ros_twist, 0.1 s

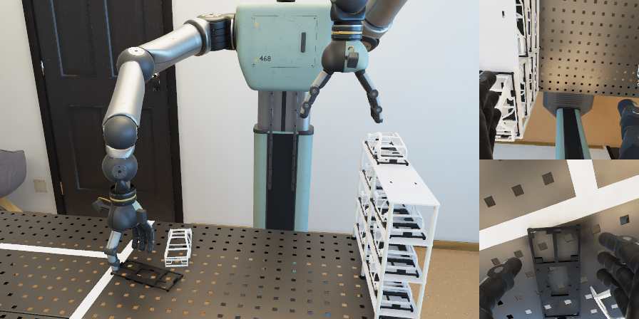R 634 -339 43, 0 0 -100, -97 26 0, 84, tips 0 -51 145, 23 50 147, 0 50 147, -23 50 147. L 586 143 405, 0 0 -100, 0 -100 0, 126, tips 0 76 145, 23 -74 147, 0 -74 147, -23 -74 147. Camera 1452 57 594, -93 -14 -33, -15 99 0

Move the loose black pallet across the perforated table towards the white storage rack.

right_twist: {linear: {x: 0.006, y: -0.002, z: -0.049}, angular: {x: 0.00, y: 0.00, z: 0.00}}
right_gripper: {position: 0.078}
right_thumb: {thumb_x: 0.000, thumb_y: 0.000, thumb_z: 0.000}
right_index: {index_x: 0.000, index_y: 0.000, index_z: 0.000}
right_middle: {middle_x: 0.000, middle_y: 0.000, middle_z: 0.000}
right_ring: {ring_x: 0.000, ring_y: 0.000, ring_z: 0.000}
left_twist: {linear: {x: 0.000, y: 0.000, z: 0.000}, angular: {x: 0.00, y: 0.00, z: 0.00}}
left_gripper: {position: 0.126}
left_thumb: {thumb_x: 0.000, thumb_y: 0.000, thumb_z: 0.000}
left_index: {index_x: 0.000, index_y: 0.000, index_z: 0.000}
left_middle: {middle_x: 0.000, middle_y: 0.000, middle_z: 0.000}
left_ring: {ring_x: 0.000, ring_y: 0.000, ring_z: 0.000}
